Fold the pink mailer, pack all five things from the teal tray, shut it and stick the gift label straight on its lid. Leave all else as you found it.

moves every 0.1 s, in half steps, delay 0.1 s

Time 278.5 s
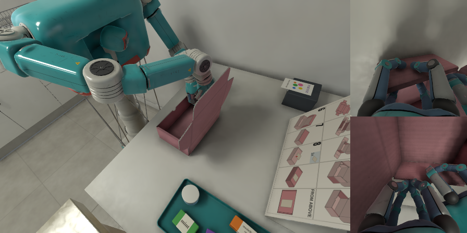C550 R527626379529595513486491599000t500495623i505500622m500505623r495500622e447564340 L516640387528594478596475515011t500514619i515500619m500490617r489500617e494617465

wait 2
R503500497 L501528501
hold
R503502497
R503504497
R504504499
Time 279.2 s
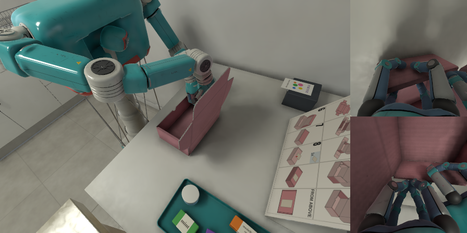C550 R527627379529595513486491599000t500495623i505500622m500505623r495500622e448564341 L516640387528594478596475515011t500514619i515500619m500490617r489500617e494617465

R503504497
R503506497
R502506496
R501506499
R501500499
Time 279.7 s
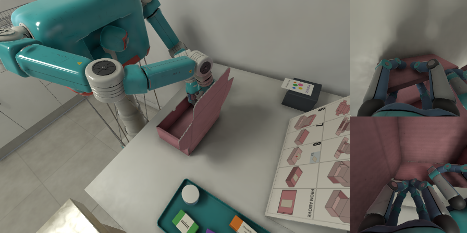C550 R528628379530595513486491599000t500495622i505500622m500505623r495500622e448565342 L516640387528594478596475515011t500514619i515500619m500490617r489500617e494617465

hold
hold
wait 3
R501502499
R502508496
R500514494
